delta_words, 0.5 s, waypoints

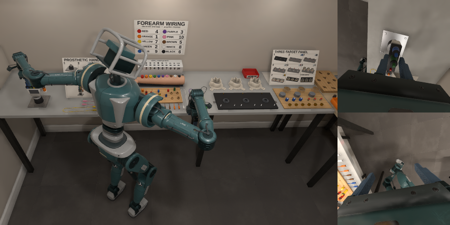R 212 1098 1043, 0 100 0, 15 0 -99, 110. L -902 1140 1375, 1 100 0, -8 0 100, 29. Base. Camera 2120, 4 71 71, 100 -6 0

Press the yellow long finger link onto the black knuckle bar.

L up 44 tipaway 0 B500500500
